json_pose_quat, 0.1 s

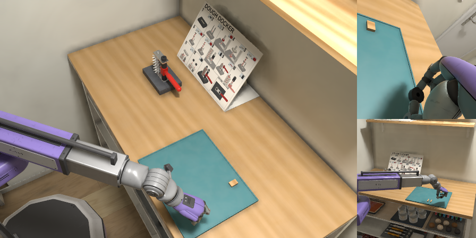R 411 -633 60, -1 -1 -100, 55 -84 0, 4, tips 18 30 104, 18 64 105, 7 32 72, -8 30 66, -17 31 59. Base. Camera 27 -942 1172, 45 44 -78, 70 -71 0
{"arm": {"position": [0.411, -0.633, 0.060], "rotation": [0.003, 0.958, 0.286, -0.006], "gripper": 0.004, "thumb": [0.018, 0.030, 0.104], "index": [0.018, 0.064, 0.105], "middle": [0.007, 0.032, 0.072], "ring": [-0.008, 0.030, 0.066], "little": [-0.017, 0.031, 0.059]}, "base": [0.000, 0.000, 0.000]}

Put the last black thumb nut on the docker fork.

{"arm": {"position": [0.433, -0.600, 0.068], "rotation": [0.003, 0.950, 0.311, -0.006], "gripper": 0.000, "thumb": [0.018, 0.032, 0.103], "index": [0.018, 0.060, 0.103], "middle": [0.007, 0.032, 0.073], "ring": [-0.008, 0.030, 0.064], "little": [-0.016, 0.031, 0.060]}}
